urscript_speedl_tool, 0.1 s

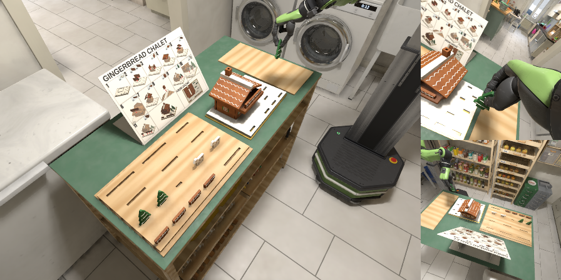R 269 581 949, -6 99 -8, -81 0 59, 4, tips 15 36 125, 23 56 125, 7 54 125, -10 43 56. Base. Camera 836, -1 78 62, 100 1 0

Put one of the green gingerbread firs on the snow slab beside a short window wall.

speedl(in_tool([0.031, 0.111, -0.031, 0.02, -0.15, -0.12]), a=5)
rq_move(255)
set_thumb([0.000, 0.000, 0.000])
set_index([0.000, 0.000, 0.000])
set_middle([0.000, 0.000, 0.000])
set_ring([0.000, 0.000, 0.000])
set_base([0.000, 0.000, 0.00])
